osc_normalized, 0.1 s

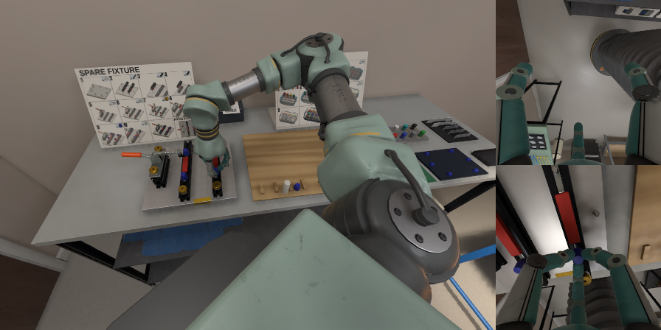R 446 -243 75, -1 0 -100, -97 -23 0, 13, tips 0 -15 146, 13 7 146, -12 7 146. L 307 333 323, 0 0 -100, 0 -100 0, 142, tips 0 82 147, 71 -41 147, -71 -41 147. Base. Head -43 49. Camera 82 -52 551, 48 -45 -75, -68 -74 0

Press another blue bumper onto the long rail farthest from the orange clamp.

[-0.001, 0.001, -0.014, 0.000, 0.000, 0.000, 1.00, 0.000, 0.000, 0.000, 0.000, 0.000, 0.000, 0.000, 0.000, 0.000, -0.002, 0.001, 0.000, 0.000, 0.000, 0.000, -1.00, 0.000, 0.000, 0.000, 0.000, 0.000, 0.000, 0.000, 0.000, 0.000, 0.000, 0.000, 0.000, 0.000, 0.000]
